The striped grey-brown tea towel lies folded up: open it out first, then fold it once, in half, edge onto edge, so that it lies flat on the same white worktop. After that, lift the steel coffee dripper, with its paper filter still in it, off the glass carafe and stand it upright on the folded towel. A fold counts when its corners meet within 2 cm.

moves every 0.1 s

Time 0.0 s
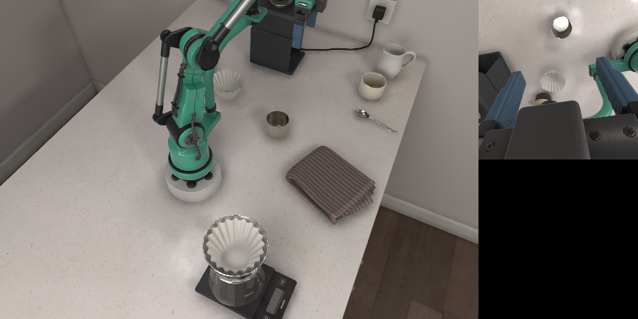C553 R534627434500600500454500411076

R500500500500500500461
R503505496500497500500
R507512489500493500500
R511522480500488500500
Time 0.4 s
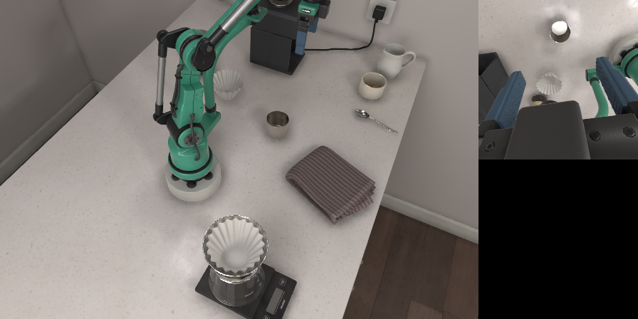C553 R535629433500600500458500409076

R515529473500484500500
R517534469500481500500
R518535468500481500500
R518535469500481500500
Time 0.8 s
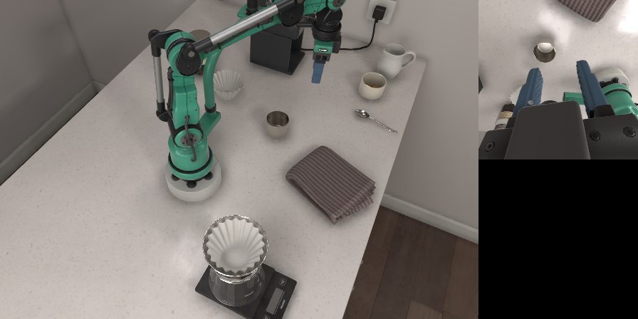C553 R542642421500600501481500402037

R518534469499480500500
R518535468499480500500
R518534469500481500500
R519536468500480499500
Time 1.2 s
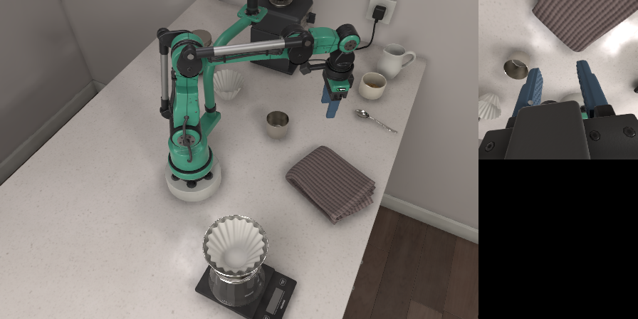C553 R550658406499600500512501401037

R519535468500480499500
R518535468500480500500
R518534469500480500500
R517533471499480500500
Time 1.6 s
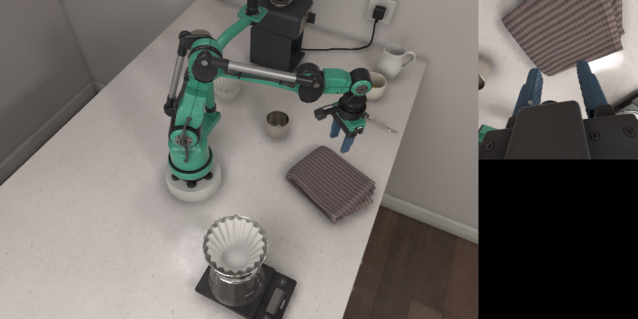C553 R556671394500600501536501407037

R515532473499481500500
R515534474500483500500
R515539475500485500500
R513538479500489499500
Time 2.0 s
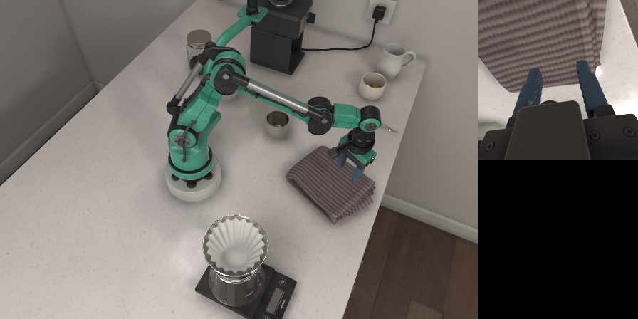C553 R563688382499600500560501420037

R509531484500492499500
R505517491500495500500
R502507497
hold
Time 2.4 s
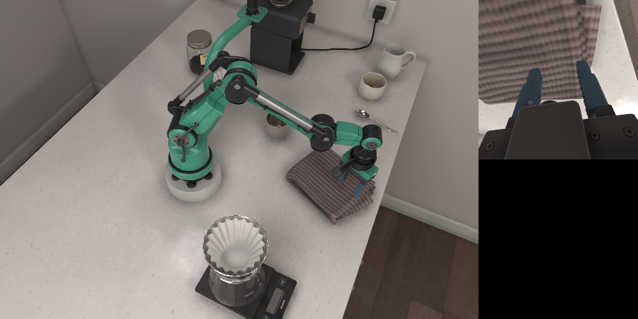C553 R565695379500600501565501424037

R500500500
hold
R500508500
R500519500
R500525500
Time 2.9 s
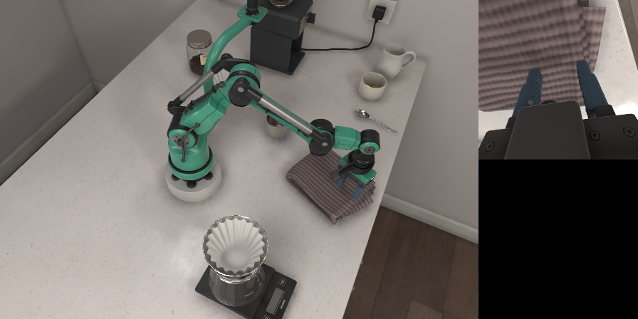C553 R565698379500600500564500424037

R500523500
R505515493500497500500
R514507482500493500500
R521502474500490500500
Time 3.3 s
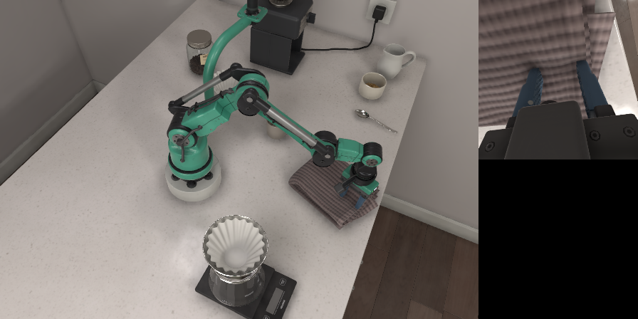C553 R568705374500600501569501428037

R523501471499489500500
R517500478499491499500
R508500489500495499463
hold
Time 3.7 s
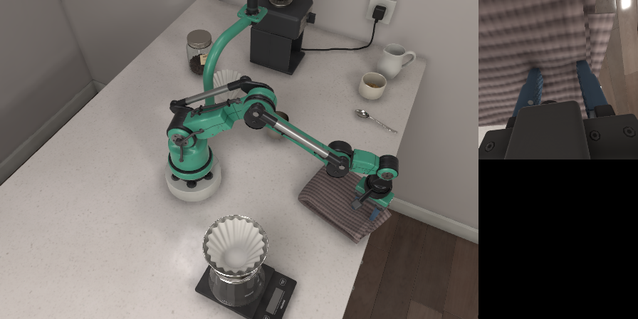C553 R574705367500600500576500435037

hold
R499500501
hold
R499501501
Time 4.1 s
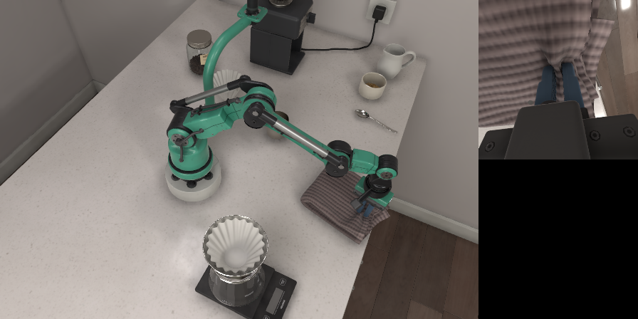C553 R574705367500600500576500435008

R499501502
R498501502
hold
R499500501
hold
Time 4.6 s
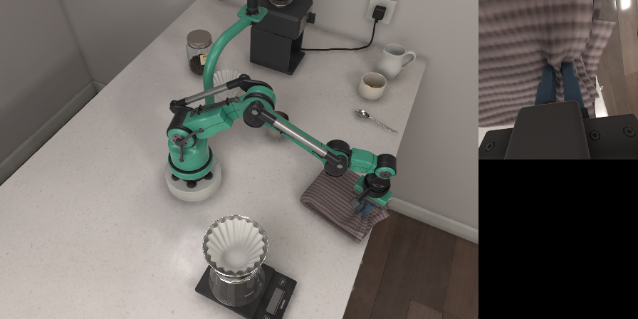C553 R573704368500600500576500435008

hold
R501501500
R506501495500500500500
R514500488499500499500
R523499480499500497500
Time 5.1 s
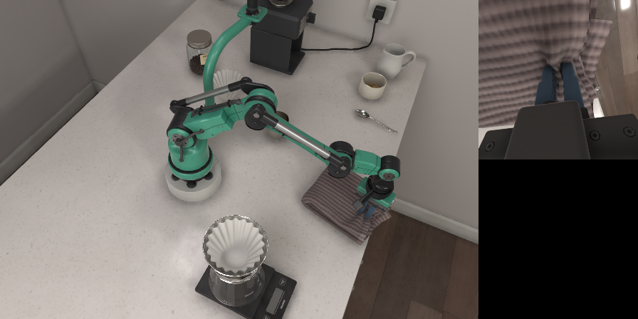C553 R576704366501600500576499435008

R527496477499500496500
R518482484499500497500
R505467495499500498500
R493457506
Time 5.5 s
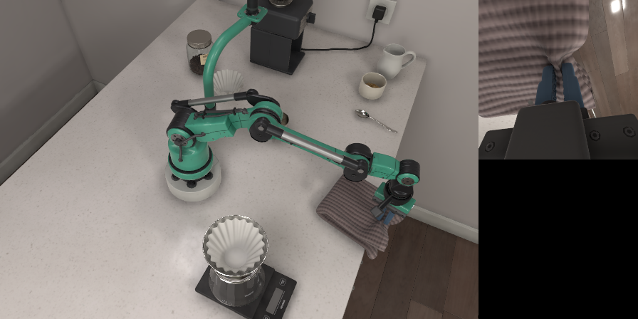C553 R582699359504600499576496435008

R486455513
R484463514
R486475511500500501500
R492488506
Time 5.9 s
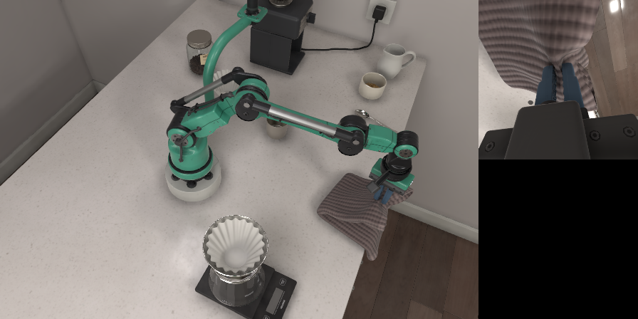C553 R577683364505600498576495435008

hold
hold
R500500500
hold
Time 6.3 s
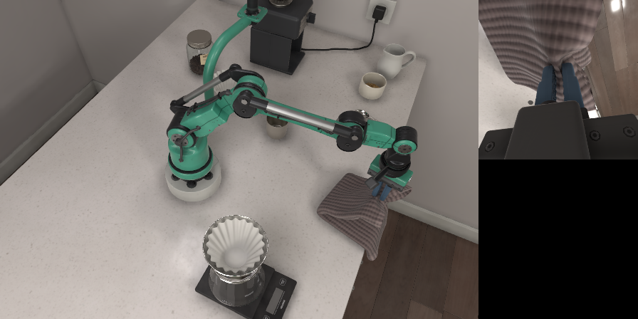C553 R576681365504600498576496435008

hold
hold
hold
hold
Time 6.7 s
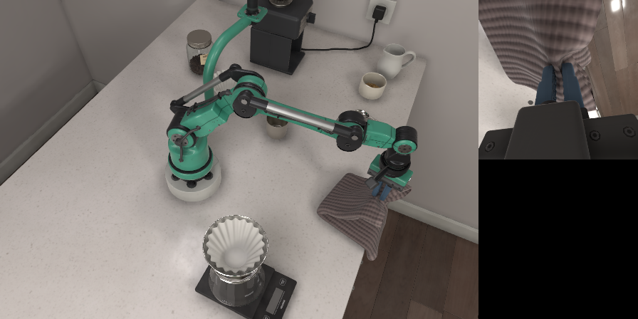C553 R576681365504600498576496435008

hold
hold
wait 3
R493493507
R484486514
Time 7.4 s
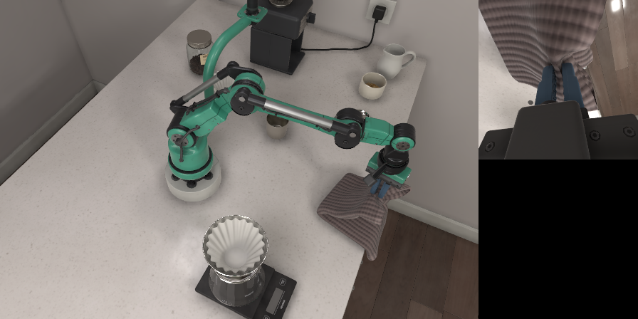C553 R574680367504600498576496435008

R474481522
R467480528501500501500
R462485533501500502500
R460492535
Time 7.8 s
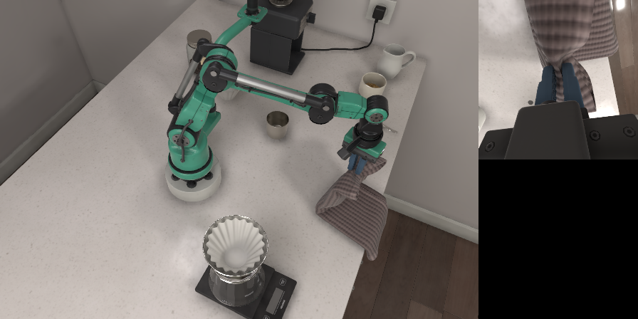C553 R561673379503600499576497435008

R459500535
R459507535501500502500
R461515533
R462522532
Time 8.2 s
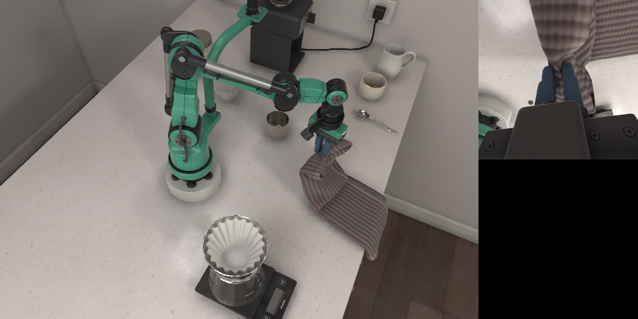C553 R544677393502600499576498435008

R467530528
R471536526501500502500
R477542520
R482545515
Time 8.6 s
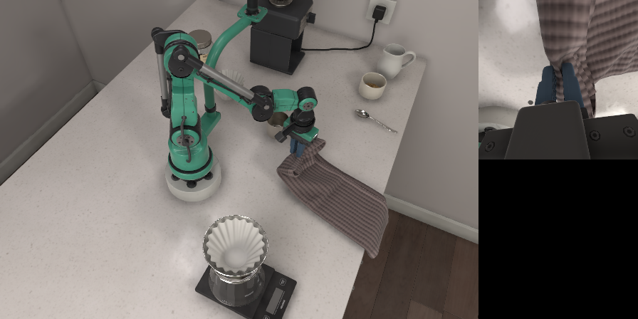C553 R533693403500600500576500435008

R489538509
R494528505500500500522
R498515502
hold
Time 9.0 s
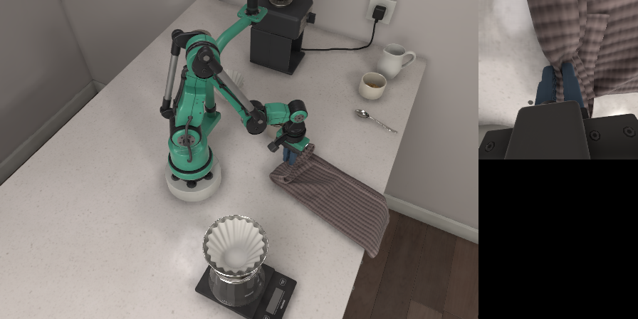C553 R531703405501600500576500435008

hold
hold
hold
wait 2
R495489504
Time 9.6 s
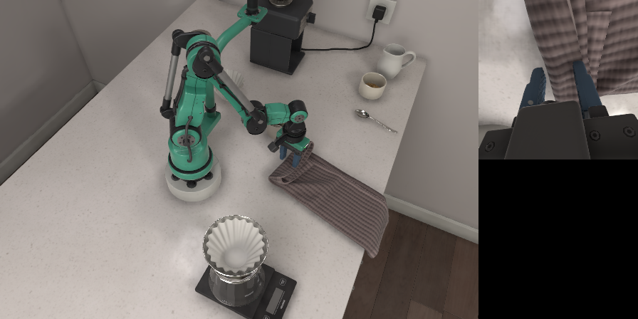C553 R531703405500600500576500435030

R492477507500501500494
R492469508500504500500
R496468506500508500500
R502473501500513500500
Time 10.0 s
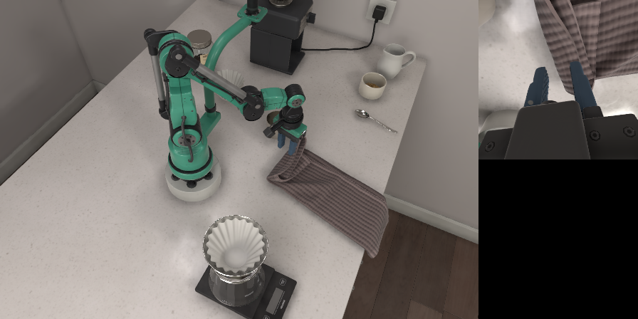C553 R529693407500600500574500432024

R509482496500518500500
R514487493500520500500
R516489492500520500500
R515492493500520500500
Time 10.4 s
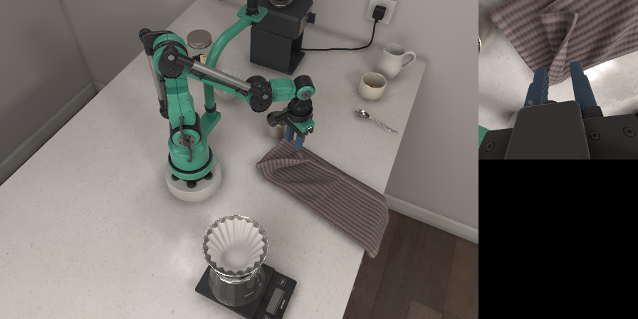C553 R533685405500600500551500414024

R514495493500520500500
R513497493500521500500
R512498494500520500500
R512499494500520500500
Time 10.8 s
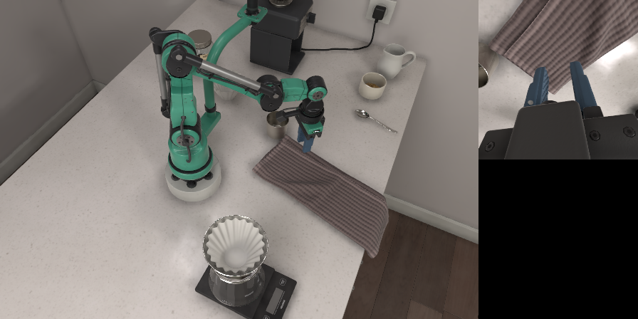C553 R539683402500600500525500403024

R513500494500520500500
R514500493500521500500
R513500493500520500500
R513501494500520500500
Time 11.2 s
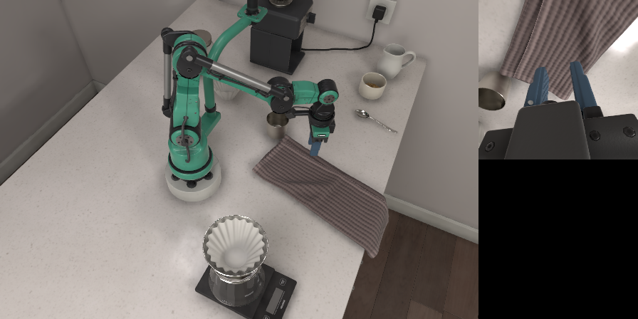C553 R544683399500600500496500400024

R512502494500520500500
R513503493500520500500
R513504493500520499500
R514507493500520499500
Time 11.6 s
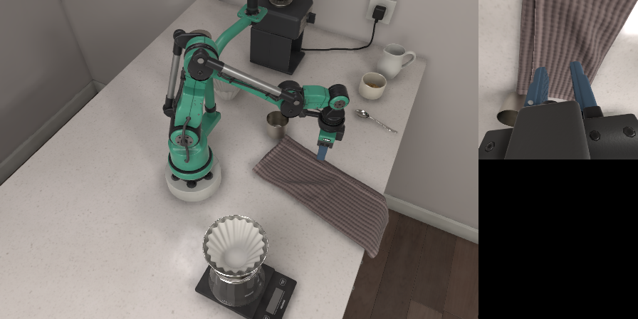C553 R549684397500600500467500405024

R516509492500520500500
R515511492500520500500
R514512493500519500500
R511510495500515500500
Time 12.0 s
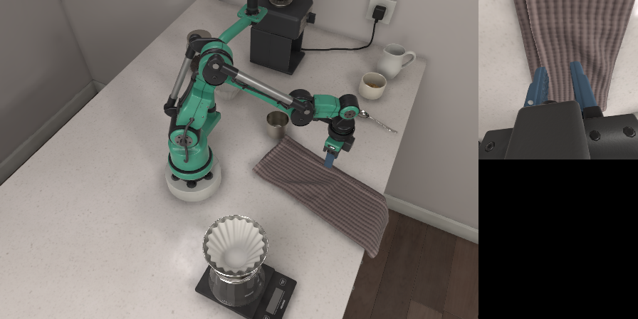C553 R555689394500600500442500419024

R508507496500511500500
R504504498500506500500
hold
hold
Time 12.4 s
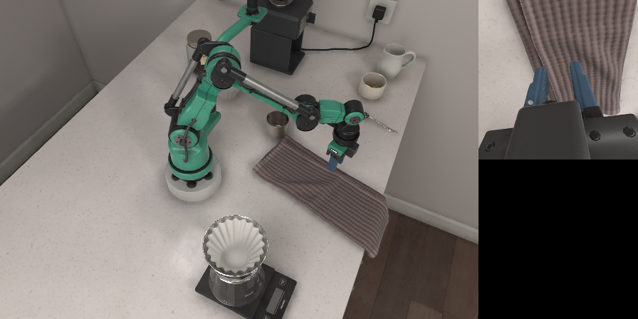C553 R557691392500600500434500425024

hold
R493501507
R485503514500499500500
R477505522
R473507527500499500500
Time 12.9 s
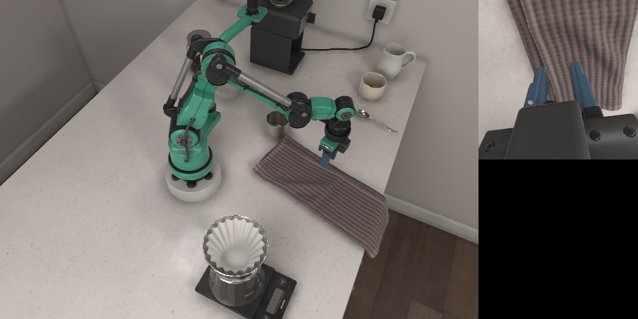C553 R552692398500600500434500425024

R470508530500499500500
R470507530
R469507531500499500500
R471507529
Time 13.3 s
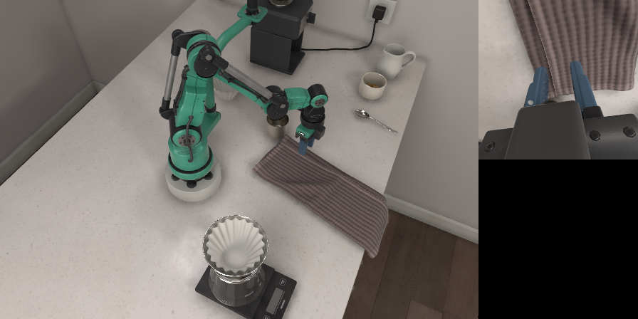C553 R542695409500600500435500424024

R476506524500499501500
R483504517
R491502509
hold
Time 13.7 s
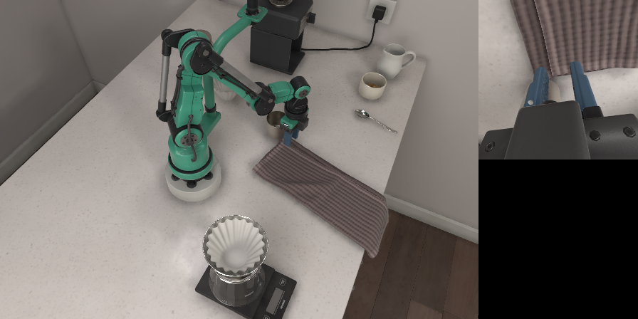C553 R533697418500600499436499423024

hold
hold
R501513501
R502525501
R501528501
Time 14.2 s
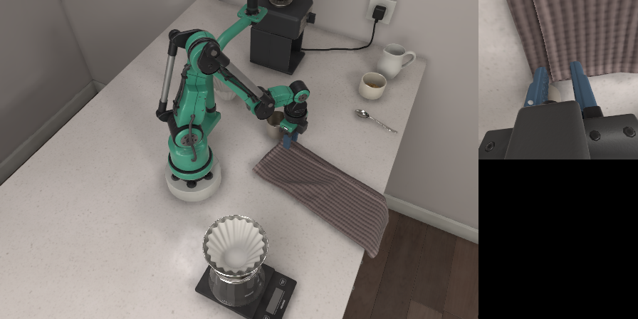C553 R533702418500600500436500423024

R500521500
R500512500
R500504499500501500476
R499500499
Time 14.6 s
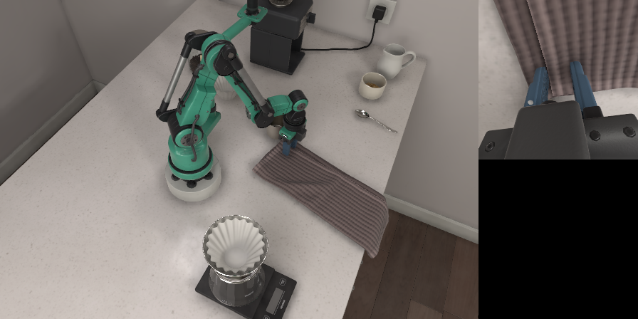C553 R533708418500600500436500423024

R499500499
R499500499
R499500499
R499500499
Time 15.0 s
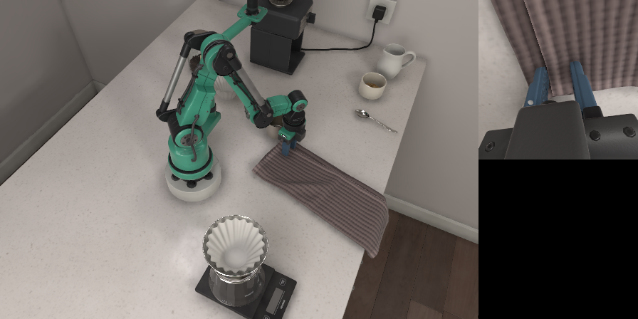C553 R532708418500600500435500424024

R499501499
R499501499
R499497498
R499480495501500500500
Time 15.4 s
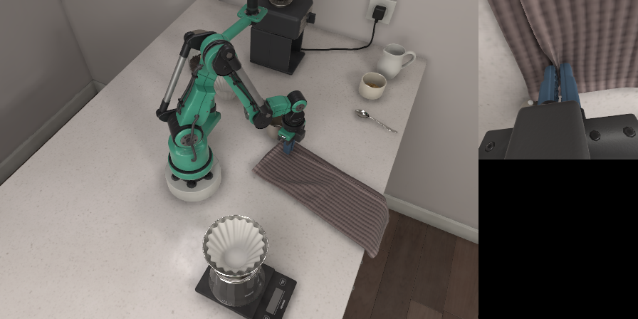C553 R532707417500600500435500424004

R498464492
R498471493
hold
hold
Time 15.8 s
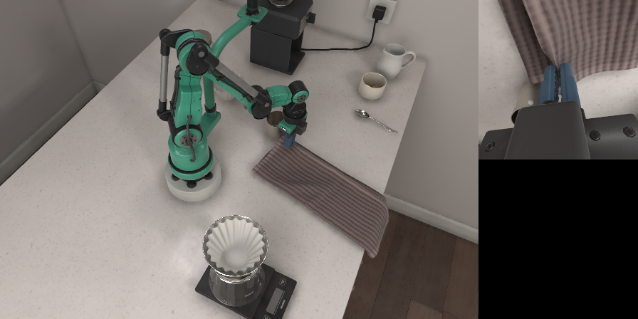C553 R531697415500600501435500424004

hold
hold
R499490495501500500500
R498480487502500500500
R495471477503500500500
